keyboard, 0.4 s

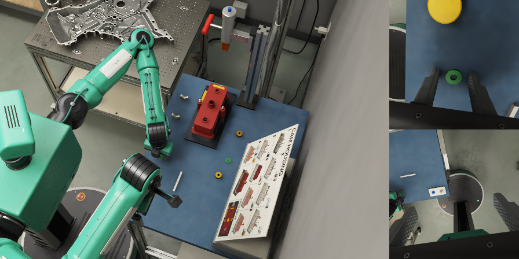R -117 1148 398, 0 100 0, -34 0 -94, 110. L -128 1659 777, 0 100 0, 94 0 -34, 42. Base. Camera 1672, 1 88 48, 100 -1 0

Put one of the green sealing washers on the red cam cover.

L> x42
